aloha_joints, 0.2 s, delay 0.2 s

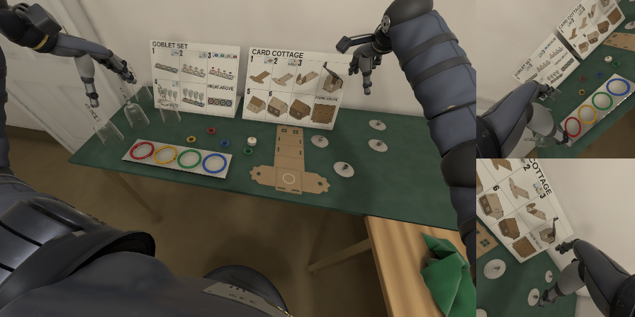R joints 87 8 -53 50 37 -79 5, 766 -116 275, 14 -32 -94, 94 35 3, 96, tips 15 -12 123, 23 106 124, 6 106 125, -10 40 67, -21 39 60. L joints 2 73 47 116 82 -105 14, 380 479 315, 0 0 -100, -100 0 0, 96, tips 15 12 123, 21 -106 124, 4 -106 125, -13 -107 122, -28 -104 102. Torso joints 630. Base. Head 23 51. Camera 120 30 555, 58 24 -78, 39 -92 0
[0.032, 1.276, 0.820, 2.022, 1.431, -1.838, 0.238, 1.00, 0.015, 0.012, 0.123, 0.021, -0.106, 0.124, 0.004, -0.106, 0.125, -0.013, -0.107, 0.122, -0.028, -0.104, 0.102, 1.510, 0.133, -0.932, 0.867, 0.639, -1.385, 0.082, 1.00, 0.015, -0.012, 0.123, 0.023, 0.106, 0.124, 0.006, 0.106, 0.125, -0.010, 0.040, 0.067, -0.021, 0.039, 0.060, 0.630, 0.000, 0.000, 0.000, 0.398, 0.897]

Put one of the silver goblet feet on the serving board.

[0.023, 1.255, 0.823, 2.034, 1.416, -1.838, 0.232, 1.00, 0.015, 0.012, 0.123, 0.021, -0.106, 0.124, 0.004, -0.106, 0.125, -0.013, -0.107, 0.122, -0.028, -0.104, 0.102, 1.502, 0.138, -0.895, 0.853, 0.746, -1.398, 0.295, 1.00, 0.015, -0.012, 0.123, 0.023, 0.106, 0.124, 0.005, 0.106, 0.125, -0.010, 0.040, 0.066, -0.021, 0.039, 0.060, 0.636, 0.000, 0.000, 0.000, 0.398, 0.897]
